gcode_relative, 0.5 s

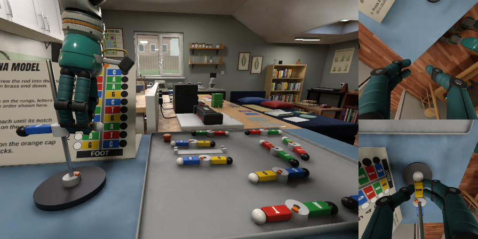R 519 12 134, 0 15 -99, -97 24 3, 11, tips 0 -13 145, 12 15 146, -12 15 146. L 464 333 291, 0 0 -100, -91 -42 0, 30, tips 0 24 145, 12 -23 147, -12 -23 147. Base. Head -24 15. Camera 191 -38 217, 88 -39 -26, -40 -91 0

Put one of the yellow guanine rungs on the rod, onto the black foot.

T1 G91 G1 X-0.3 Y-0.2 Z-76.0 A0.0 B0.1 C0.5 S0.0
T2 G91 G1 X0.0 Y0.0 Z0.0 A0.0 B0.0 C0.0 S29.9
